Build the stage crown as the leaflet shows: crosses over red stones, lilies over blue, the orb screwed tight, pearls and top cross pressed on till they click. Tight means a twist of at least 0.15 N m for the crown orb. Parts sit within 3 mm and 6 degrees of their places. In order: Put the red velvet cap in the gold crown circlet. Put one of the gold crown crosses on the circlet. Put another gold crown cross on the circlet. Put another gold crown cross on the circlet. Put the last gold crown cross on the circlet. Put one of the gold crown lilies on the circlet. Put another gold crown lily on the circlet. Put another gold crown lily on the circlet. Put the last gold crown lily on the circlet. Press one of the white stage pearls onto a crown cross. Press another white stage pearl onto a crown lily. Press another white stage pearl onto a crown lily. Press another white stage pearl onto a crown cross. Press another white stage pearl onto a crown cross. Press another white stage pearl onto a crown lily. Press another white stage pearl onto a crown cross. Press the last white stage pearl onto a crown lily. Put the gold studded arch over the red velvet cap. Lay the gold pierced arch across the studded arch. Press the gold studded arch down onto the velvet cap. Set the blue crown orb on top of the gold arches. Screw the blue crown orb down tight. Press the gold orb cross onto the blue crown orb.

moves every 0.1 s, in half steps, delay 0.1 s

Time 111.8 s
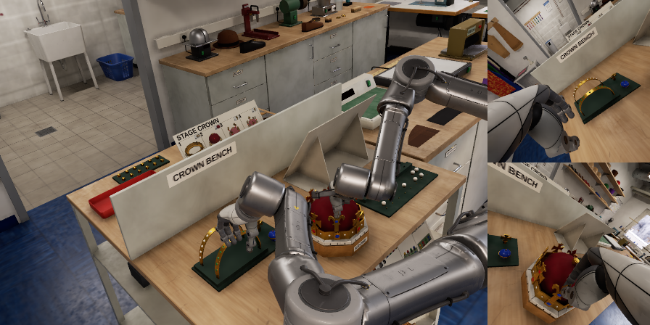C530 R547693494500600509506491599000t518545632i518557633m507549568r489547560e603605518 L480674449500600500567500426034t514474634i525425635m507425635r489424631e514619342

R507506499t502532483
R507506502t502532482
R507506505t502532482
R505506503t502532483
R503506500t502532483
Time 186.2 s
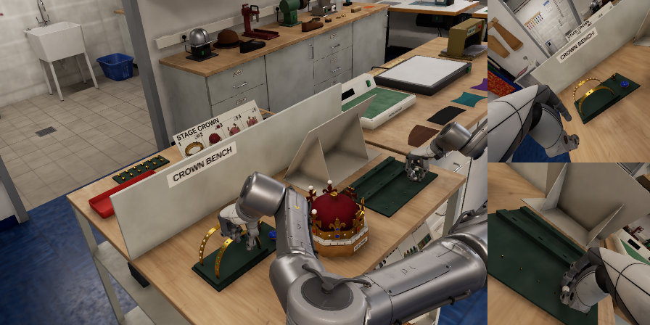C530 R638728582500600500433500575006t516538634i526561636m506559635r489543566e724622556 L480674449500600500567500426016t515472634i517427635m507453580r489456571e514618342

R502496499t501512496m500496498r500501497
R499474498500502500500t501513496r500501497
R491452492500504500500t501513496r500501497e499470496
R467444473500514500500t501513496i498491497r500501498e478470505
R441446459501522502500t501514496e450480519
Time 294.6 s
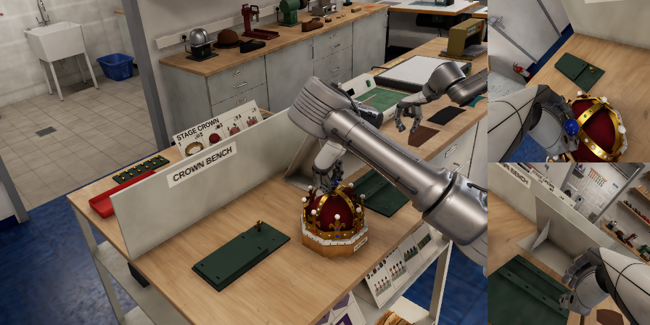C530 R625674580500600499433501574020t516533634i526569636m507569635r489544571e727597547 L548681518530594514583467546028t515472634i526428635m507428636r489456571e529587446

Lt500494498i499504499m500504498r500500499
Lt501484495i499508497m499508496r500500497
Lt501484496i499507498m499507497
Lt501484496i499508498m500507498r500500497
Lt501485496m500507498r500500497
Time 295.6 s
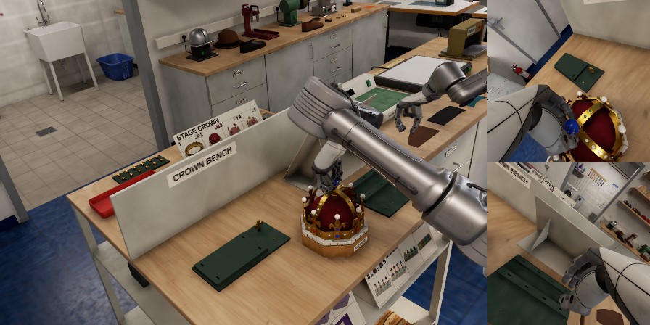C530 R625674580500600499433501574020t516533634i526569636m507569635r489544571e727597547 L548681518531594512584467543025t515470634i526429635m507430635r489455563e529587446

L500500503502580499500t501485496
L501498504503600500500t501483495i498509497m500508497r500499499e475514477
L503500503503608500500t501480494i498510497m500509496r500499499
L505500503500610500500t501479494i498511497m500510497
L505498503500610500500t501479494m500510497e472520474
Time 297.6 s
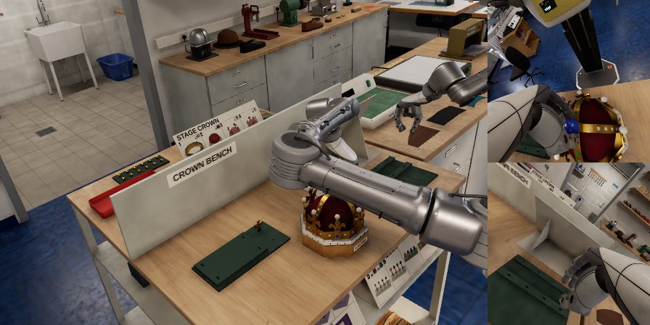C530 R625674580500600499433500574020t516533634i526569636m507569635r489544571e727597547 L550681518472595516413468536024t515470634i526430635m506431635r489454560e514613441

L493498492500610503500t500478494e515514527
L492500494498606504500t500478493e515514527
L493498495498580504500t500479493e511510519
L496498495500552503500t500479493e508504512
L497500497500538503500t500479494
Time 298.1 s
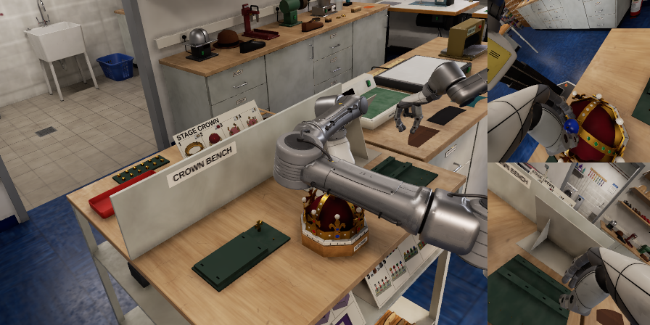C530 R625674580500600499433501574020t516533634i526569636m507569635r489544571e727597547 L549681517494594533473467590024t515470634i526430635m506431635r489454560e517616446

L497498497500536503500t500479494
L497498497501536502500t500479494
L496498498500538500500t500479494
L496498498500546500500t500479493
L496500498501550502500t500479493e501500502
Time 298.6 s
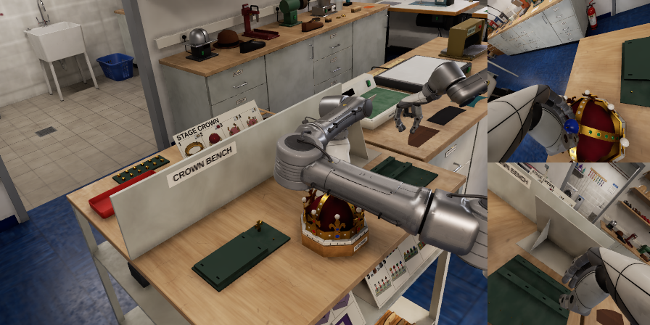C530 R625674580500600499433500574020t516533634i526569636m507569635r489544571e727597547 L549681518506594533508467594024t515470634i526430635m506431635r489454560e517617446

L497498497501532502500t500479494
L499498496501512502500t500479494m500509497
Lt500479494
Lt500479493
Lt499484495i499508497m500507497
Lt500494499i500503499m500502499
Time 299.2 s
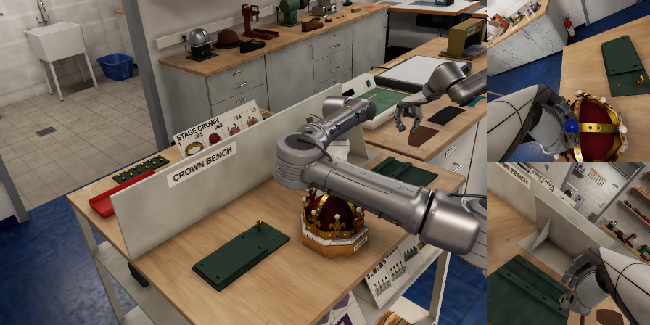C530 R625674580500600499433501574020t516533634i526569636m507569635r489544571e727597547 L549681517512594531527467590024t515470634i526430635m506430635r489454560e517617446

Lt500501500i500499500m500499500
hold
Li500499500m500499500
Lt500501500i500499500m500499500
Lt500502500i500497500m500497500
Lt499506500i500494500m500492500r500501503
Lt499507500i499492500m500491500r500501506
Lt499505500m500494500r500501507
Lt500502500r500501506
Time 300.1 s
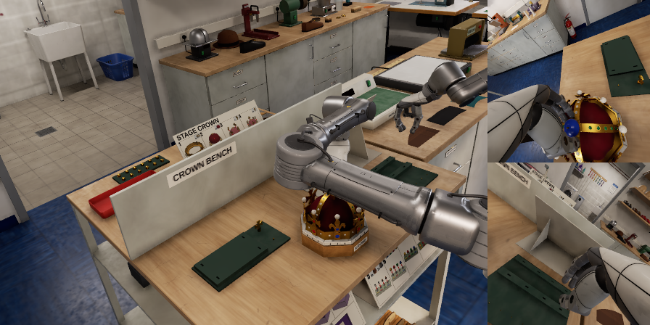C530 R625674580500600499433501574020t516533634i526569636m507569635r489544571e727597547 L549681517512594531527466590040t514478634i526422635m506421635r489455563e517617446

Lr500501505
L500498497500496500500r500501503
L502498496500474500500r500501502
L505498496500448500500
L506500498500422500500
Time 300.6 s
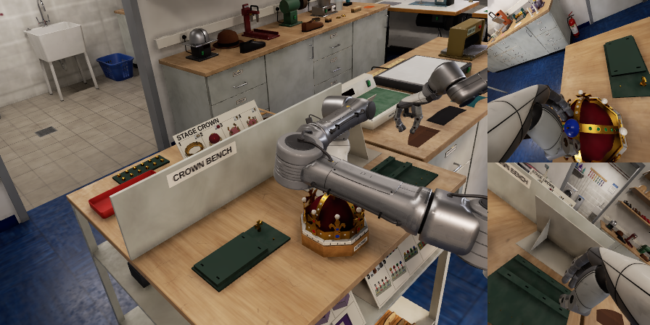C530 R625674580500600499433501574020t516533634i526569636m507569635r489544571e727597547 L549681517509594532519467592044t514480634i525419635m506419635r489456571e517617446

L506500498500402500500e501496502
L506498498500392497500
L507496499500388497500e494492490
L506498500502390499500
L504498502502390499500e489486478
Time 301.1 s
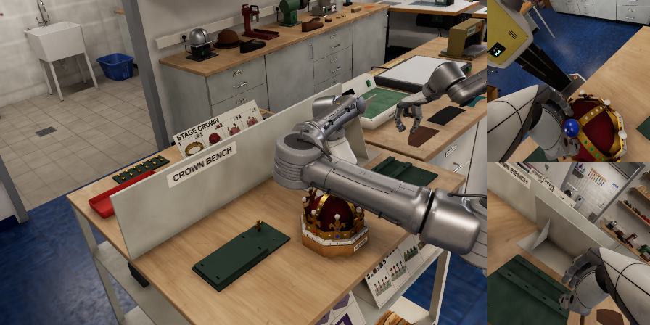C530 R625674580500600499433501574020t516533634i526569636m507569635r489544571e727597547 L549681518480594527439467572044t514480634i525419635m506419635r489457571e516615445

L503498503502390499500
L501496504502390499500
L500498503502390499500e491476474
L497498503502390499500
L497496503502390499500e498464476
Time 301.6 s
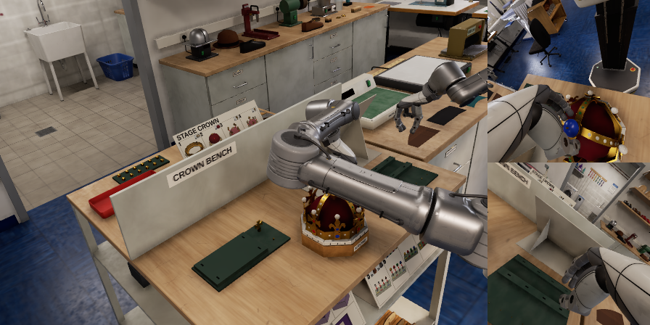C530 R625674580500600499433501574020t516533634i526569636m507569635r489544571e727597547 L549681518466594496407466483044t514480634i525419635m506419635r489457571e514610438

L497498503503390500500
L496498501503390500500
L493498501503390500500e509462489
L492498499503390500500
L493498498503390500500
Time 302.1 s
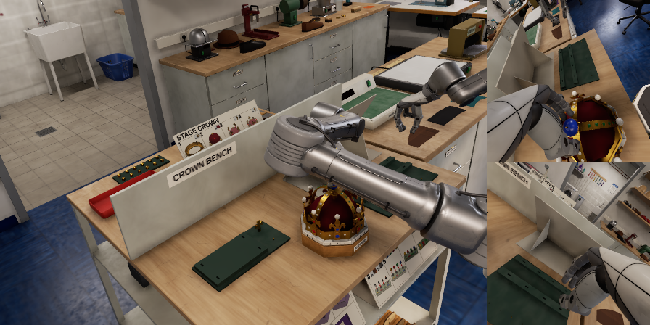C530 R625674580500600499433501574020t516533634i526569636m507569635r489544571e727597547 L549681519487594469469466411044t514480634i525419635m506419635r489457571e515599434

L493498495501390502500
L493498495501390502500e521474519
L495498494501390502500e526474525
L493498492500390503500e528480529
L495500491498390501500e530484532
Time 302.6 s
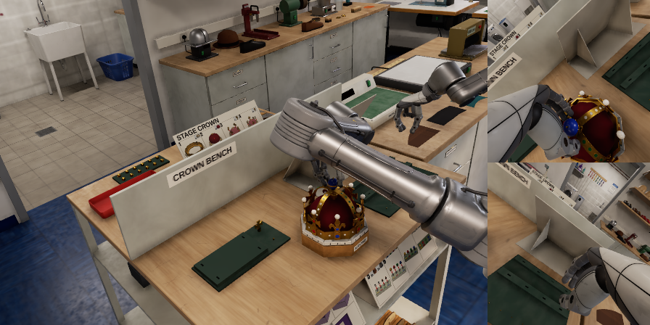C530 R625674580500600499433501574020t516533634i526569636m507569635r489544571e727597547 L549681519521594474562467429044t514480634i525419635m506419635r489457571e519592436

L495498491498390501500e531484534
L498498489498390501500e533486535
L498496489498394501500e531488534
L501498489498412501500e526494530
L501498492498434501500t500498500i500501500m500502500e521498524
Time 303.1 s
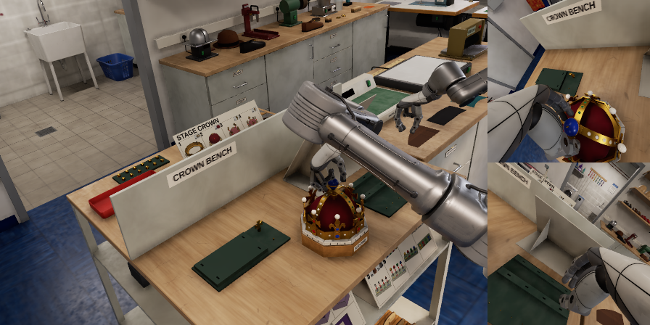C530 R625674580500600499433501574020t516533634i526569636m507569635r489544571e727597547 L548681518534594505592466517044t514480634i525419635m506419635r489457571e527587443

L500498494498464501500t501495500i500505500m500505500
Lt501492500i500508500m500508500
Lt502490500i500510500m500510500
Lt501495500i500505500m500505500
Lt500502500m500505500
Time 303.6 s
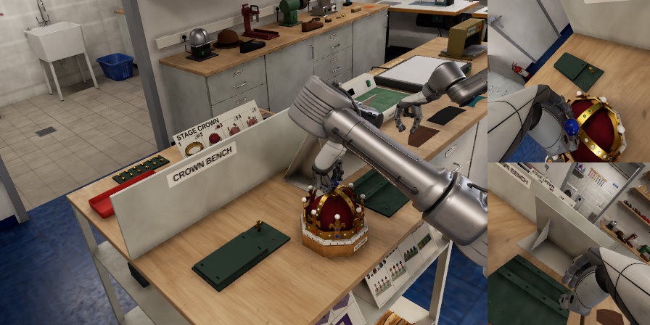C530 R625674580500600499433501574020t516533634i526569636m507569635r489544571e727597547 L548681518530594514583467545028t515472634i525427635m506427636r489457571e529586446

Lt500493498i500503499m500503498r500500499
Lt501484496i499507498m500507497r500500497
Lt502480494i499509497m500508496
Lt501482495r500500497
Lt501481495i499510498m500509497r500500497
Lt501481495r500500497
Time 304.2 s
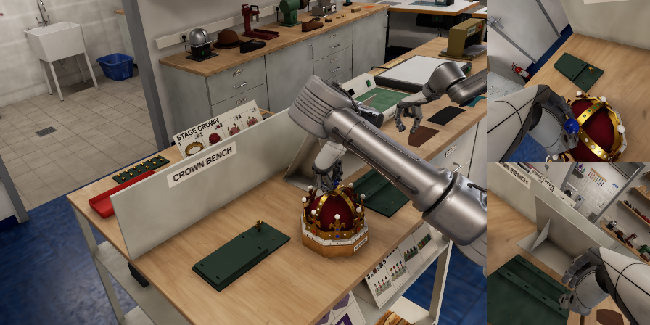C530 R625674580500600499433501574020t516533634i526569636m507569635r489544571e727597547 L548681518530594514583467545024t515470634i526429635m507430635r489457568e529586446

Lt501481494i498510497r500500497
L499500496500504500500t502480494i498511497m500510496r500499497
L499500498500524500500t502479494r500499497
L497500500500550500500t502479493
L498500501500580500500t502479493m499510496r500499498
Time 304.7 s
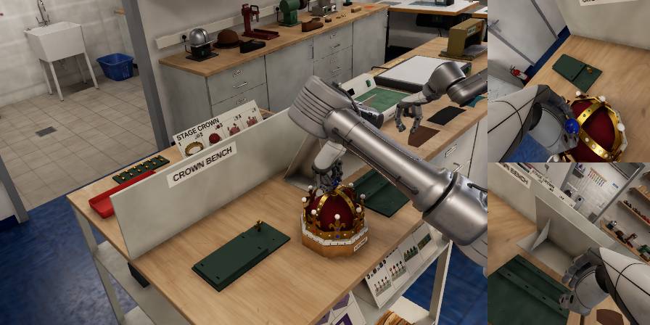C530 R625674580500600499433500574020t516533634i526569636m507569635r489544571e727597547 L548681518531594511586467539024t515470634i526429635m507430635r489456563e529587445

L500500503500600500500t502478493e473516478
L501500504502608499500t502479493r500499499
L503500503502610499500t502479493r500498499e469520474
L504500502502612499500t502479493
L506500500502612499500t502479493
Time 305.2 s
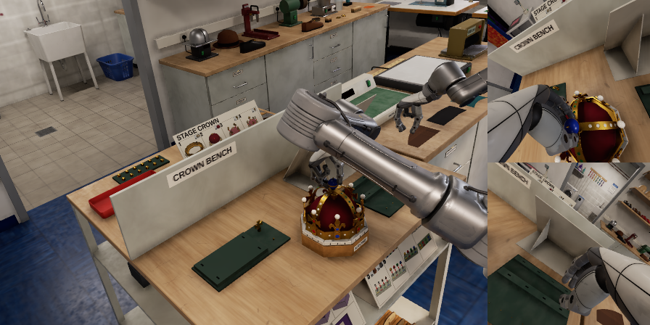C530 R625674580500600499433501574020t516533634i526569636m507569635r489544571e727597547 L548681518528594482584467456024t515469634i526429635m506430635r489454560e522590439

L507500499502610499500t502479493e475524477
L509500498500610497500t502479493
L509500498500612497500t502479494
L507500496500610497500t501479493e485532497
L508500493500610497500t502479494e489530502
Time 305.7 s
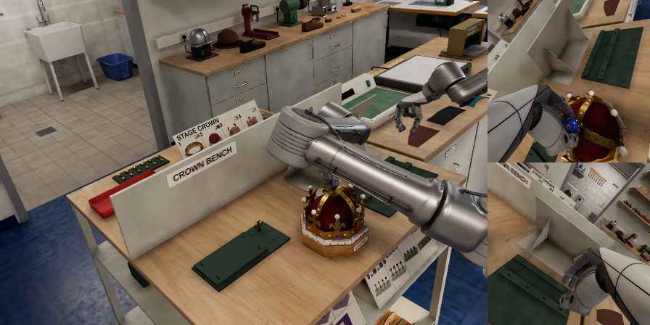C530 R625674580500600499433501574020t516533634i526569636m507569635r489544571e727597547 L549681519498594466503467406024t515470634i526429635m506430635r489453560e516597433

L506500492500610500500t501479493
L505500490500610500500t501479493
L505500490499610498500t501479493
L504500489499610498500t501479494e502542527
L501500489500610500500t501479494e508532530
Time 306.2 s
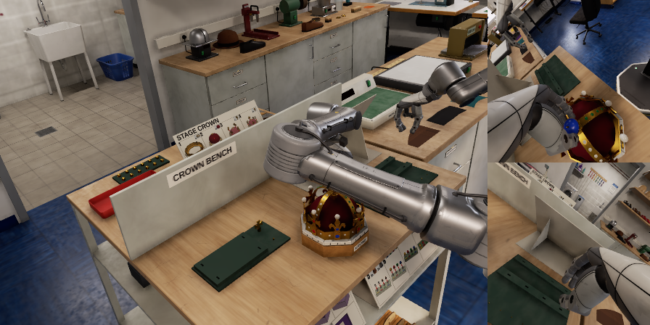C530 R625674580500600499433500574020t516533634i526569636m507569635r489544571e727597547 L549681518470594485420467450024t515470634i526429635m506430635r489453560e513607435

L501500489498612501500t501479494e511532535
L498500489498612501500t501479494e513532536
L497500490498610501500t501478493e515524532
L494500490498610501500t501478493m500509497e516518531
L492500491498610501500t501478493e515516527
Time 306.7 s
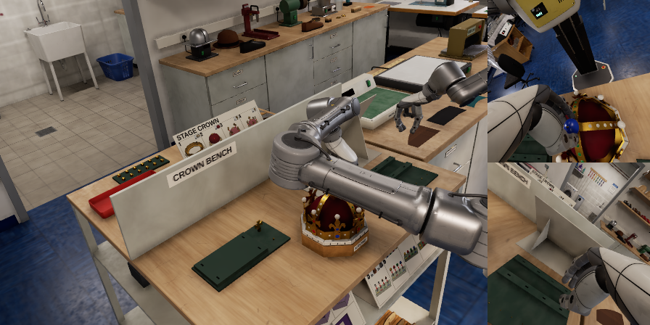C530 R625674580500600499433501574020t516533634i526569636m507569635r489544571e727597547 L549681518473594519417467545024t515470634i526430635m506431635r489453560e515614442

L492500494498610501500t501478493e515514527
L492500494500610503500t501478493e511510519
L490500495500606503500t501478493e509510516
L492500497500590503500t501478493e505508509
L495500497500568503500t501478493
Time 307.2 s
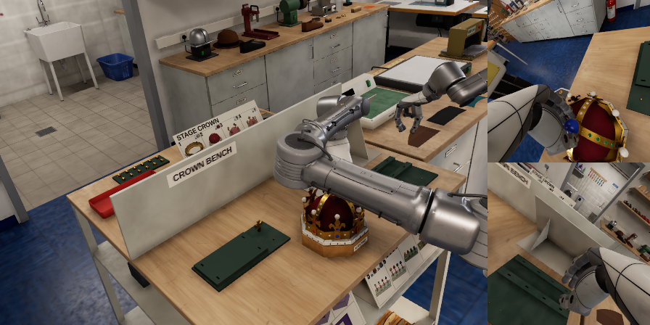C530 R625674580500600499433500574020t516533634i526569636m507569635r489544571e727597547 L549681517503594533496467594024t515470634i526430635m506431635r489453560e517617446

L496500498500536503500t501478493
L497500497t501478493
Lt501478493
Lt501478493
Lt501483495i499508497m500507497
Lt500494499i500503499m500502499
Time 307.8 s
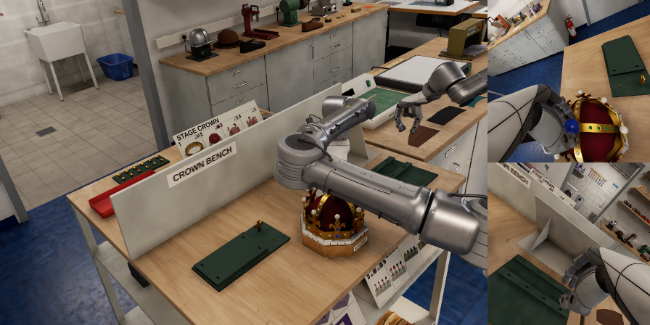C530 R625674580500600499433500574020t516533634i526569636m507569635r489544571e727597547 L549681517512595530526468591024t515470634i526430635m506431635r489453560e517617447

Lt500501500i500499500m500499500
hold
Li500499500m500499500
Lt500500499i500499500m500499500
Lt500502500i500497500m500497500
Lt499506500i500493500m500491500r500502503
Lt499508500i500492500m500491500r500503507
Lt499505500r500503507
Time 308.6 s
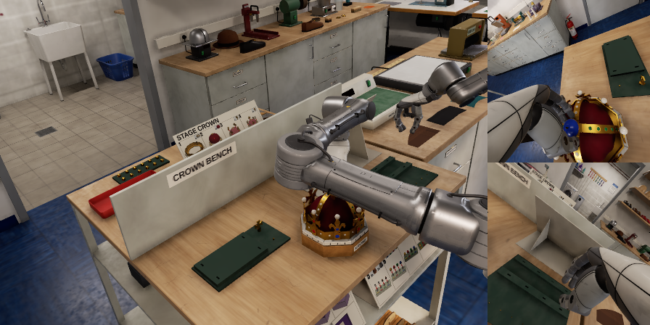C530 R625674580500600499433501574020t516533634i526569636m507569635r489544571e727597547 L549682517512595530526468591037t514477634i526423635m506423635r489454562e517617447

Lt500501500r500501506
Lr500500504
L500498497500496500500r500500503
L502498496500476500500
L505498496501448502500
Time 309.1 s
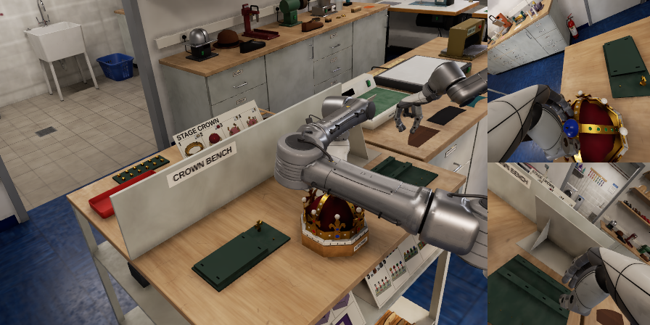C530 R625674580500600499433500574020t516533634i526569636m507569635r489544571e727597547 L549682517510595531522468592044t514479634i526419635m506419635r489456571e517617447

L505498496501420502500e501498502
L506498498502400499500
L507498499502392499500e496494493
L507500499502390499500
L506498500502390499500e491488484
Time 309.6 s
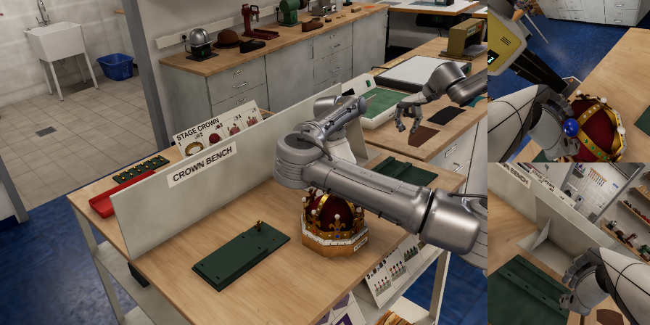C530 R625674580500600499433501574020t516533634i526569636m507569635r489544571e727597547 L549682518482594528446467577044t514479634i526419635m506419635r489456571e517616446

L504498502500390497500
L503496503502390499500
L501498504502390499500e489480475
L500498503502390499500
L498498504502390499500e495468475
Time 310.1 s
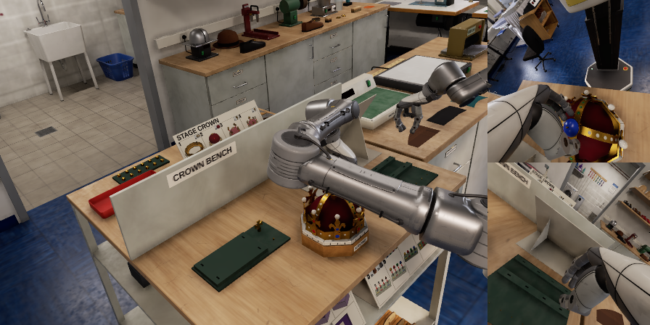C530 R625674580500600499433501574020t516533634i526569636m507569635r489544571e727597547 L549682518466594499406466492044t514479634i526419635m506419635r489456571e514611440

L497498503503390500500
L495498504503390500500
L496498501503390500500
L494498500503390500500e511460491
L494498500503390500500
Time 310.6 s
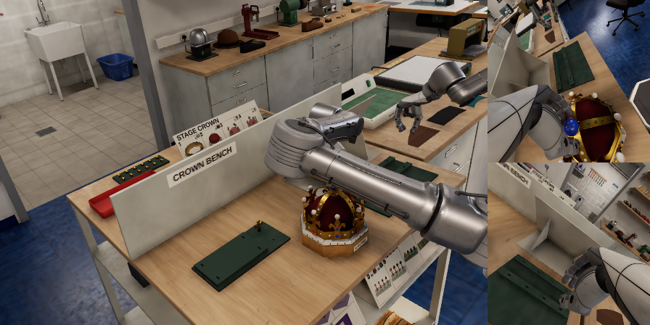C530 R625674580500600499433501574020t516533634i526569636m507569635r489544571e727597547 L549682518484594470461466415044t514479634i526419635m506419635r489456571e514602434

L493498498501390502500
L492498497501390502500e518474511
L493498495501390502500e523474517
L493498492501390502500e525478523
L493498492500390503500e528480529
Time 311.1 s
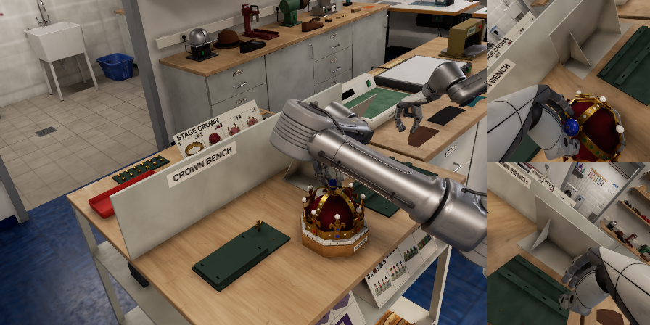C530 R625674580500600499433501574020t516533634i526569636m507569635r489544571e727597547 L549682518518594471554466423044t514479634i526419635m506419635r489456571e518593435

L495498491500390503500e530484535
L495498491500390503500e533484535
L497498490498390501500e534486537
L499498490498392501500e533490535
L501498489498410501500e527494532
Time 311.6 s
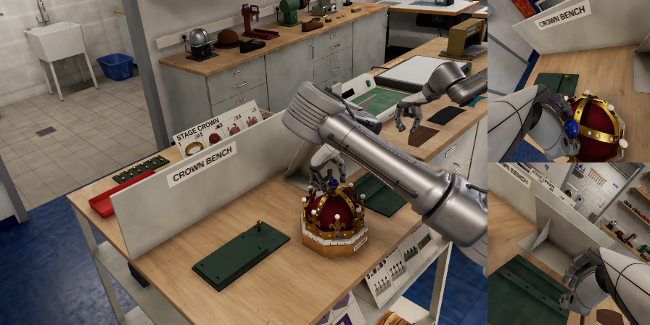C530 R625674580500600499433501574020t516533634i526569636m507569635r489544571e727597547 L548681518534594501594466509044t514479634i526419635m506419635r489456571e526588442

L501498492497434503500t500499500i500502500m501502500
L499498493498464501500t501495500i500505500m501505500
Lt501492500i500508500m500508500
Lt502490500i500510500m500510500
Lt501492500i500505500m500505500
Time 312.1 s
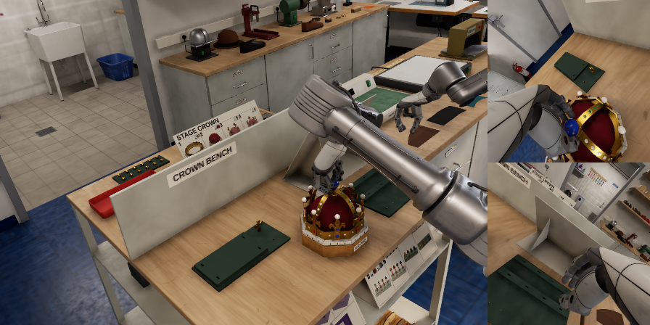C530 R625674580500600499433501574020t516533634i526569636m507569635r489544571e727597547 L548681518530594514582467546031t515473634i526426635m507426635r489456571e529586446

Lt500503500i499505500m500505500
Lt500494498i499503499m500503498
Lt501484496i499507498m499507497r500500497
Lt502476493i499509497m499508496
Lt502478494r500500497
Lt502478493i498512496m500510496r500500497
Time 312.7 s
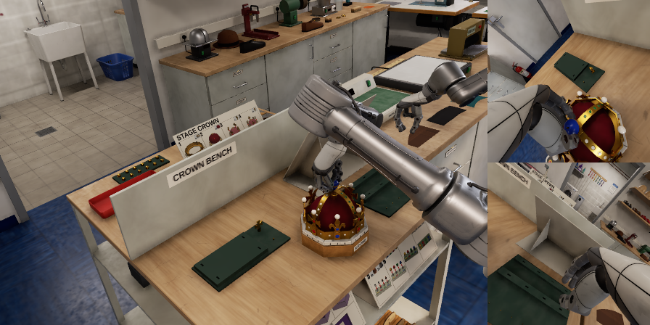C530 R625674580500600499433501574020t516533634i526569636m507569635r489544571e727597547 L548681518530594514583467546024t515470634i526430635m506430635r489456568e530586446

Lt502478493r500500497
Lt502478494r500500497
L500498497500504500500t502474491i498513496m500512496r500499497
L500500500500524500500t503469488i497516495m499514494r500499497
L500500500499548498500t503468488m499515494
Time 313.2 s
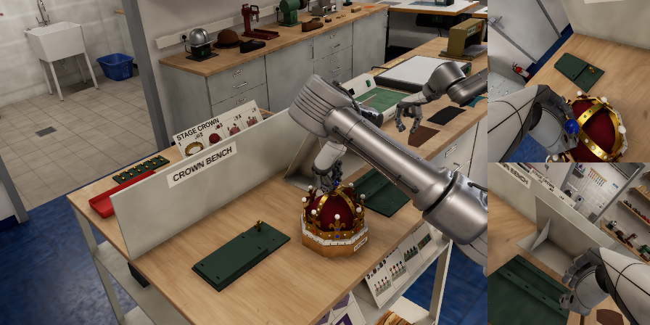C530 R625674580500600499433501574020t516533634i526569636m507569635r489544571e727597547 L548681518530594514583467545023t515470634i526430635m507431635r489456564e530586446

L500500503499574498500t503468488r500499498
L500502503502594499500t503468488i497517494e476514478
L503502503502604499500t503468488r500499499
L503500503502604499500t503468487r500499499
L504502502502604499500t502468487e469522474
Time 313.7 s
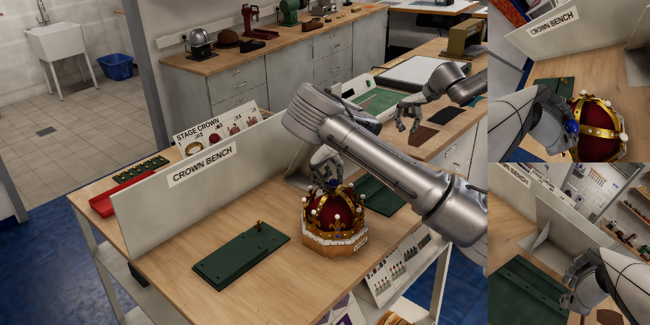C530 R625674580500600499433500574020t516533634i526569636m507569635r489544571e727597547 L548681518531594489592467479023t515470634i525430635m506431635r489454561e525589441

L506502500502604499500t502468487
L507502499500604497500t502468488
L507500499502604496500t502468488e476526481
L506502498502604496500t502468487
L507502496502604499500t502468487
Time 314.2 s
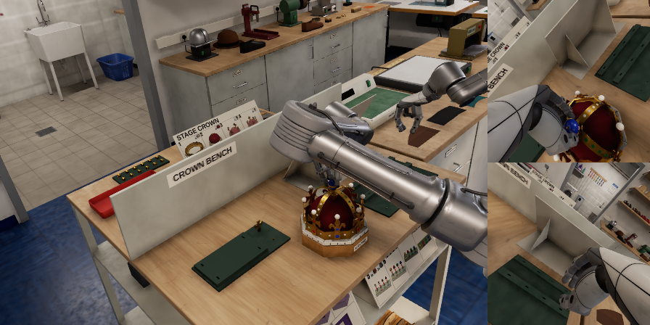C530 R625674580500600499433500574020t516533634i526569636m507569635r489544571e727597547 L549681519509594467533466412023t515470634i525430635m506431635r489454560e518594435

L506502495500602497500t502468487
L506502495500602497500t501468487e490534506
L506502492499604498500t501468487e493534511
L505500490499602498500t501468487e496536517
L503500492499584498500t501468487
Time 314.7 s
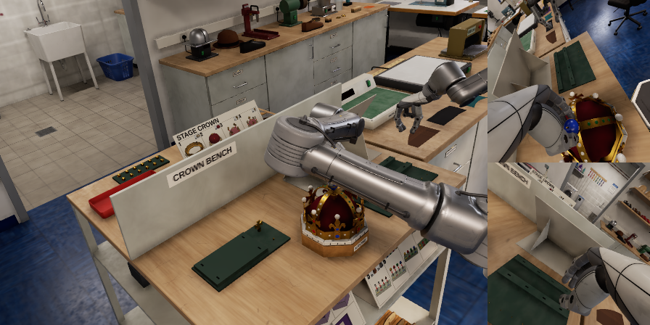C530 R625674580500600499433500574020t516533634i526569636m507569635r489544571e727597547 L549682519478594475445467424023t515470634i525430635m506431635r489454560e514602434

L502500493499564498500t501468487
L502500493499552498500t501468487
L502502493499546498500t501468488i498517494
L502500493498544501500t500468488
L502500493498542501500t500468487e507512518
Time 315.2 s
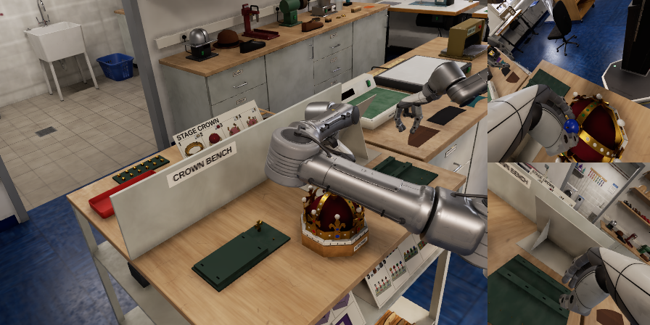C530 R625674580500600499433500574020t516533634i526569636m507569635r489544571e727597547 L549682518468595492410468470023t515469634i525430635m506431635r489454560e513609437

L500502494499542498500t500468487
L500500494499542498500t500468488
L499500493498542501500t500468488
L499502493498542501500t500468488
L500500494500542500500t500468488e507508515
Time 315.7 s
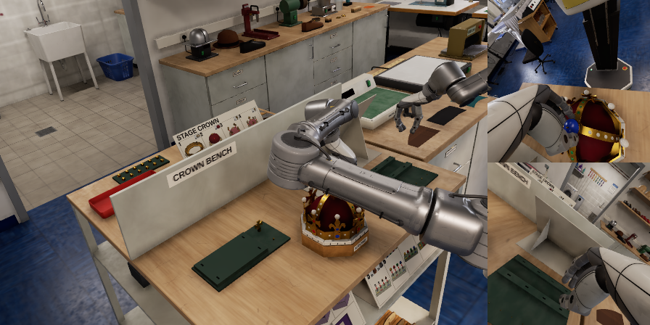C530 R625674580500600499433500574020t516533634i526569636m507569635r489544571e727597547 L549682518468595505406467508023t515469634i525430635m506431635r489454560e514612440

L500500494500542500500t500468488
L499502493498542501500t499468488
L499502493498542501500t499468488
L498500494500542500500t499468488m501513495
L498500494500542500500t499468488i498516495e509506516
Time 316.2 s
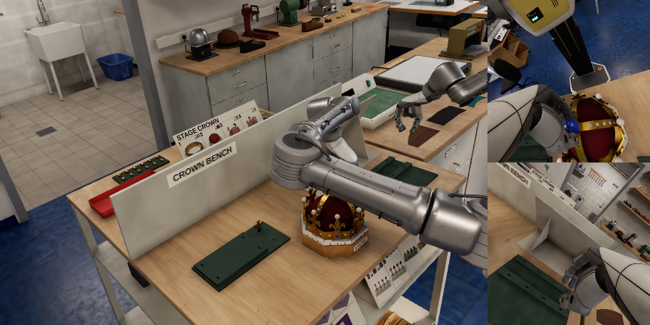C530 R625674580500600499433500574020t516533634i526569636m507569635r489544571e727597547 L549682518473595518417468545023t515470634i525431635m506432635r489454560e515614443

L498502494498542501500t499468488
L498502494500540503500t499468488
L499502496500526503500t499468488
Lt499468487
Lt499468488
